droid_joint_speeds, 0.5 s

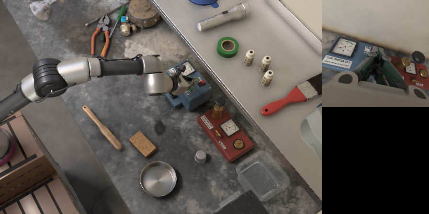R joints 107 49 59 31 26 -39, -5 -928 176, 0 -77 -64, -100 0 0, 0. Camera -640 -344 1607, 38 -25 -89, -54 -84 1

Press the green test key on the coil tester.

[0.00, 0.00, 0.02, 0.02, -0.02, -0.02, 1.00]
